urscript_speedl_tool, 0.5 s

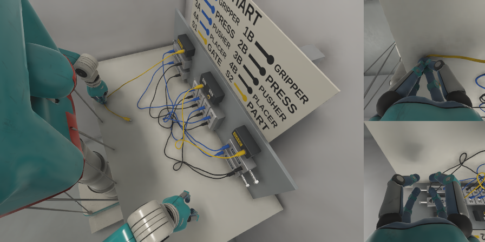R 60 604 27, 40 90 18, 29 -31 91, 30, tips 0 -22 123, 22 0 123, 0 22 123, -22 0 123. L -305 748 490, 1 100 -3, 45 2 89, 0, tips 0 6 125, 4 0 127, 0 -7 127, -5 0 127. Base. Camera 764, 8 88 47, 100 -9 0

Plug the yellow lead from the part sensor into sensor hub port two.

speedl(in_tool([0.000, 0.000, 0.000, 0.00, 0.00, 0.00]), a=5) # right
rq_move(193) # right
set_thumb([0.000, 0.000, 0.000]) # right
set_index([0.000, 0.000, 0.000]) # right
set_middle([0.000, 0.000, 0.000]) # right
set_ring([0.000, 0.000, 0.000]) # right
speedl(in_tool([-0.026, -0.004, -0.028, 0.03, -0.02, -0.16]), a=5) # left
rq_move(188) # left
set_thumb([0.000, 0.062, 0.014]) # left
set_index([0.088, 0.000, 0.019]) # left
set_middle([0.000, -0.078, 0.019]) # left
set_ring([-0.085, 0.000, 0.016]) # left
set_base([0.000, 0.000, 0.000])
